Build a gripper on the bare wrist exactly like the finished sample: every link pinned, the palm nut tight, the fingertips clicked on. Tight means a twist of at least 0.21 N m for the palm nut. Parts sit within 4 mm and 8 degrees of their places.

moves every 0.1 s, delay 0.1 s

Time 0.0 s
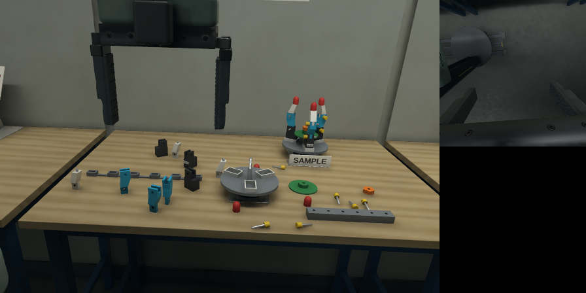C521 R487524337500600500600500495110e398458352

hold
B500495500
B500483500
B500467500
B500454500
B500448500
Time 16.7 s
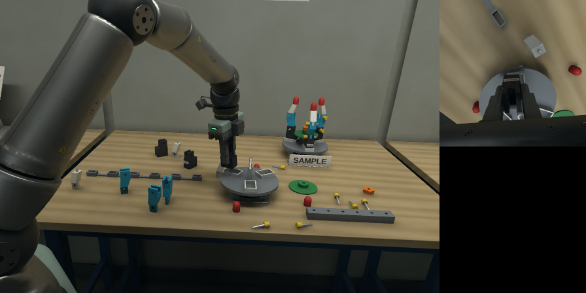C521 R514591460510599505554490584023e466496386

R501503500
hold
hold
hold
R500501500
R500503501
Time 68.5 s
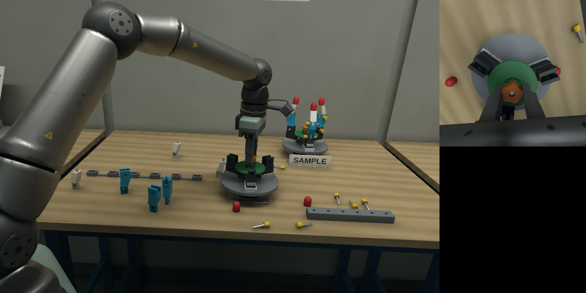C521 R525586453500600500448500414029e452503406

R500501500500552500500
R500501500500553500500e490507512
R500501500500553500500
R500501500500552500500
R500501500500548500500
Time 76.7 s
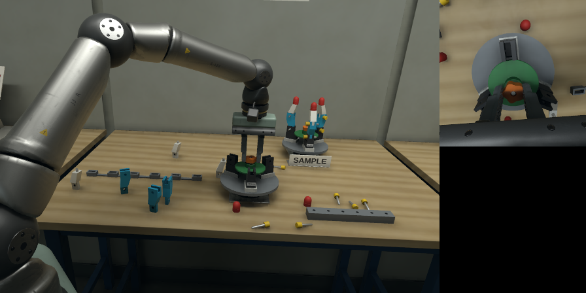C521 R526587453500600500403500524029e447509414

R500501500500516500500
hold
R500501500500501500500
hold
hold
R500501500500500500511
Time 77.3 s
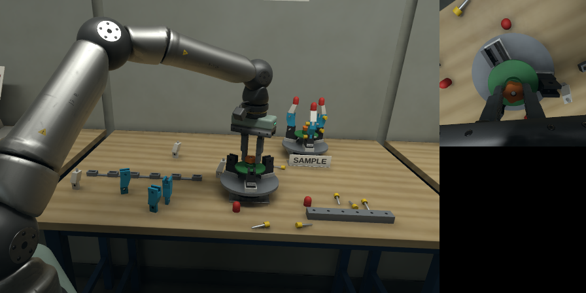C521 R526587453500600500410500544029e446509414

hold
hold
hold
R500500500500498500500
R500500500500493500500
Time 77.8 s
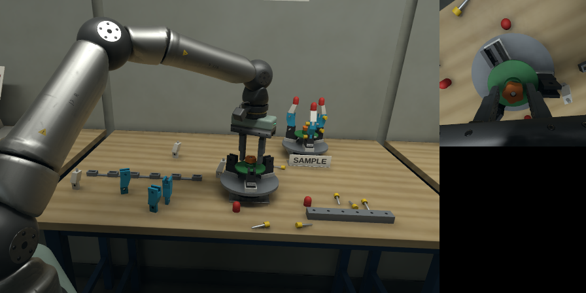C521 R526587453500600500410500543040e446509414

R500499500500482500500e501499499
R500499500500467500500
R499500501500455500500
R500500500500448500500
R500500500500444500500
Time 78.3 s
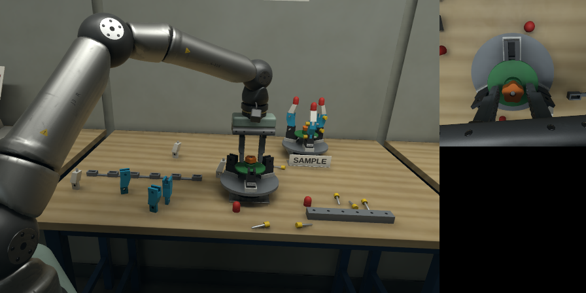C521 R526587453500600500406500467040e449507411

R500500501500443500500
R499500501500443500500
R499500500500443500500
R500500499500444500500
R500500500500444500500e507496491
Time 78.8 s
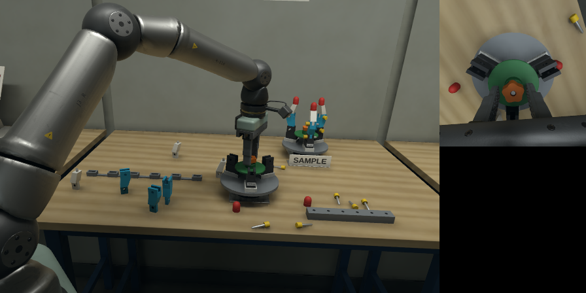C521 R525587454500600500475500403040e454503404

R499500500500443500500
R499500500500443500500
R500499500500444500500
R500500500500444500500
R500500500500443500500
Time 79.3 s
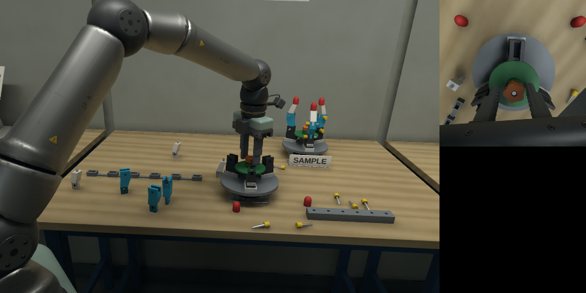C521 R525587454500600500574500433040e459501398

R500500499500443500500
R500500499500443500500
R500500500500444500500
R500500500500444500500e506499493
R500500500500443500500
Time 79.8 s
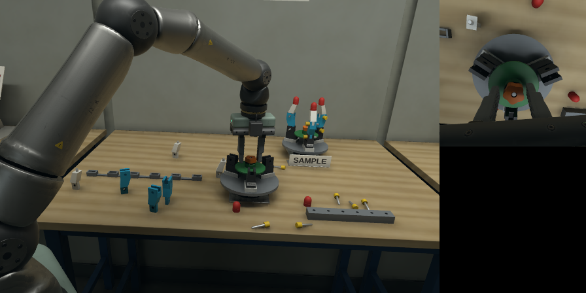C521 R525587453500600500594500535040e464500393

R500500500500443500500
R501500500500444500500
R501500500500443500500
R500500500500443500500
R500500500501446500500
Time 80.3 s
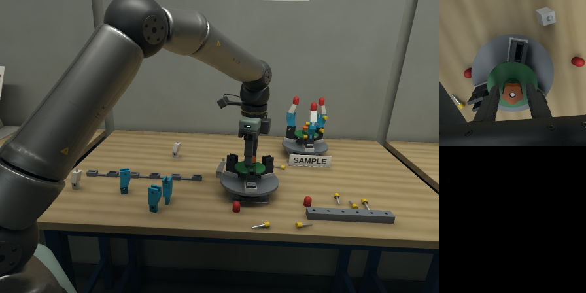C521 R525587453500600500512500599040e469500388

R500500500501450500500
R501500500500461500500
R500500500500477500500
R500500501500489500460
R500500500
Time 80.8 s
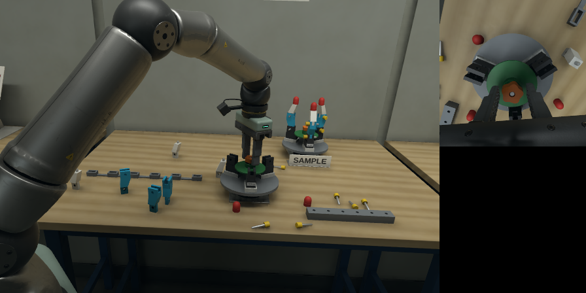C521 R525587454500600500453500588031e473501385

hold
hold
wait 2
R500501500500504500500
R500501500500511500500
R500501500500524500500
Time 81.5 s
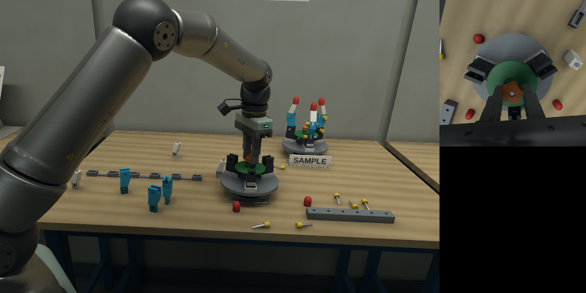C521 R525587453500600500457500590028e472501385

R500501500500537500500
R500501500500546500500
R500501500500551500500e489499510
R500501500500553500500
R500501500500553500500
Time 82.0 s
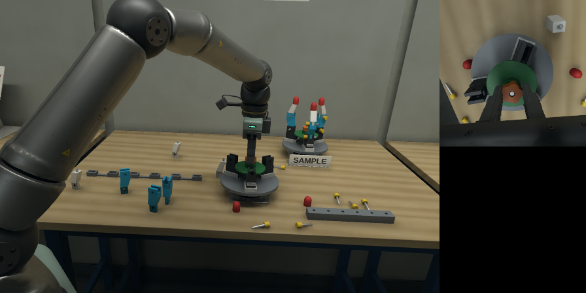C521 R526587453500600500534500594028e468500390

R500501500500553500500
R500501500500553500500
R500501500500552500500
R500501500500552500500
R500501500500553500500
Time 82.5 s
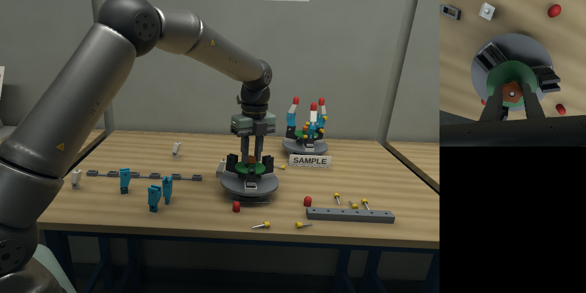C521 R526587453500600500599500512028e463500394

R500501500500553500500
R500501500500553500500e489502512
R500501500500553500500
R500501500500552500500
R500501500500552500500
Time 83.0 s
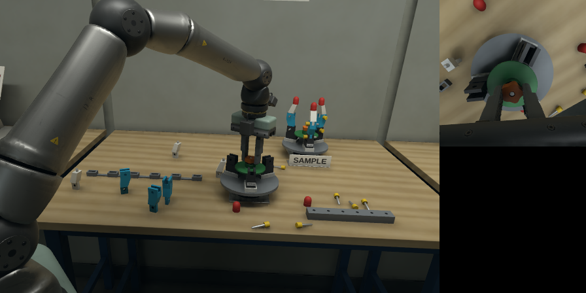C521 R526587453500600500570500428028e458501400

R500501500500553500500
R500501501500553500500
R500501501500552500500
R500501501500552500500
R500501501500553500500
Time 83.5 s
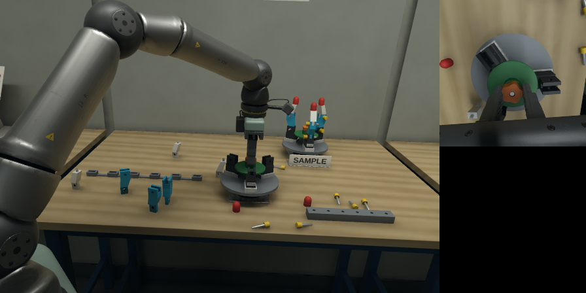C521 R525587453500600500477500403028e454503405

R500501501500553500500e489507513
R500501501500552500500
R500501501500552500500
R500501501500553500500
R500501501500552500500
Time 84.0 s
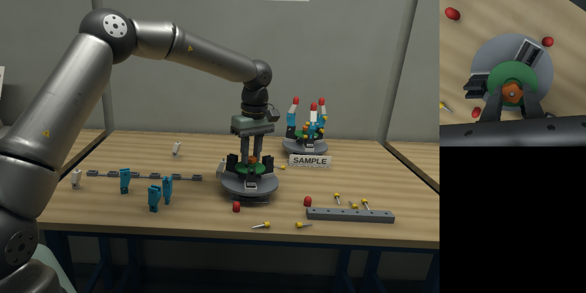C521 R525587453500600500405500468028e449507411

R500501501500549500500
R500501501500543500500
R500501500500529500500
R500501500500515500500
R500501500500506500500
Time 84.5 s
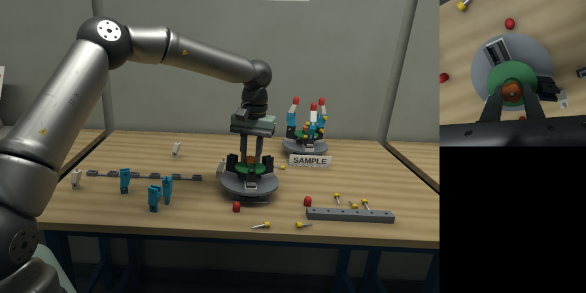C521 R525587453500600500409500541028e446509415

hold
hold
R500501500500500500511
hold
hold
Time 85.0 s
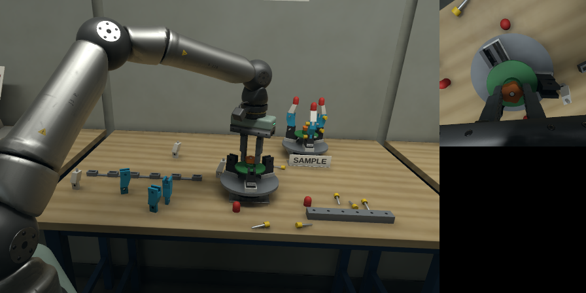C521 R525587453500600500410500544039e446509415

hold
R500500500500498500500
R500500500500494500500
R500500500500483500500
R500500500500468500500e503497496
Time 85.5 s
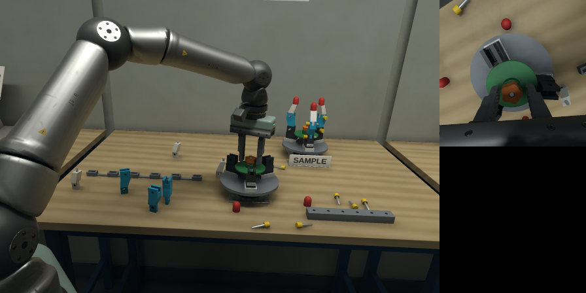C521 R525588453500600500407500537039e447509414

R501499500500456500500
R500499500500449500500
R500500499500447500500
R500500500500446500500
R501500500500445500500
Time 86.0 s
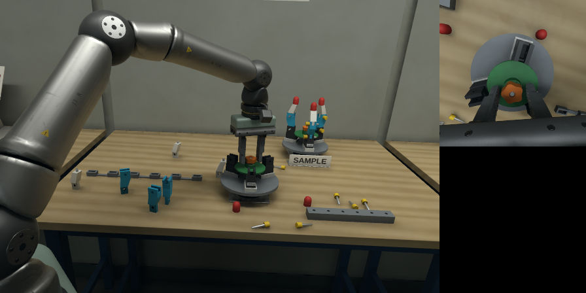C521 R525587453500600500413500450039e451505409

R500500499500446500500
R500500500500446500500
R500500500500445500500
R501500500500446500500
R501500500500446500500e507497492
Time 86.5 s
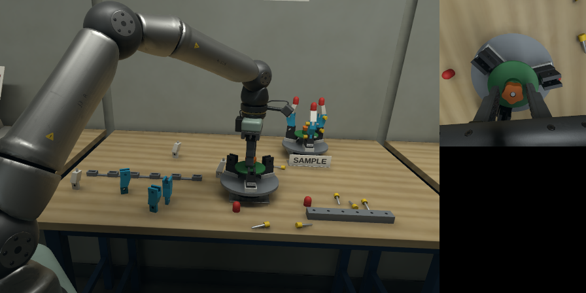C521 R526587453500600500500500400039e456502402

R500500500500445500500
R500500500500446500500
R501500500500446500500
R500500501500445500500
R500500501500446500500
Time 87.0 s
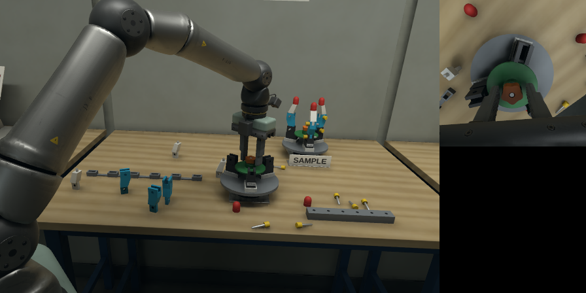C521 R526588453500600500587500450039e461500397

R500500500500446500500
R500500500500446500500
R500499500500446500500
R500500501500446500500
R499500501500445500500e506500494
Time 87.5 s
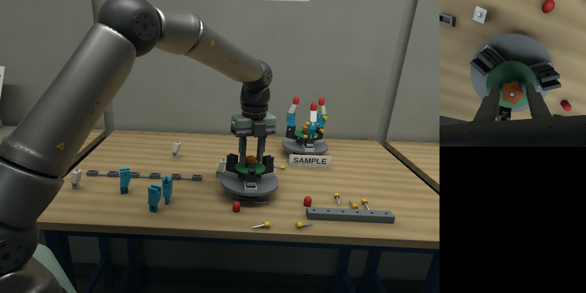C521 R526587453500600500587500549039e466500392

R499500500500447500500
R500500500500452500500
R500500500500463500500
R500500500500478500500
R500500500500490500461
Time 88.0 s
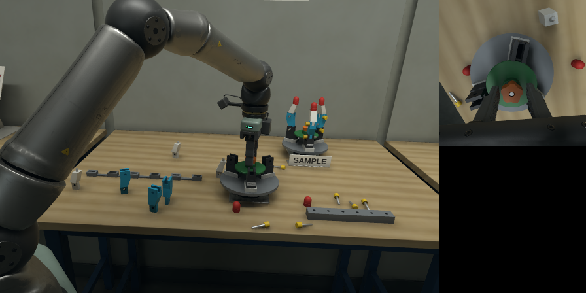C521 R526587454500600500520500598039e469500389

R500500500
hold
R500500500500500500500
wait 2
R500500500501504500500
R500500500500511500500
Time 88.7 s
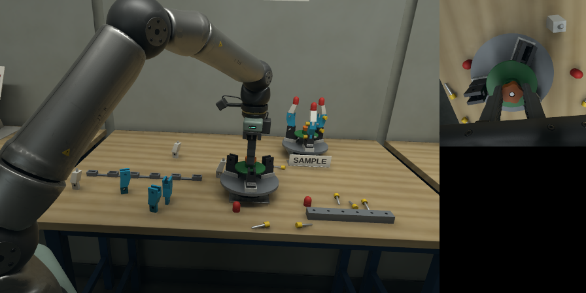C521 R526587453500600500515500599029e469500389

R500500500500524500500
R500500500500538500500
R500500500500547500500
R500500500500551500500
R500500500500553500500
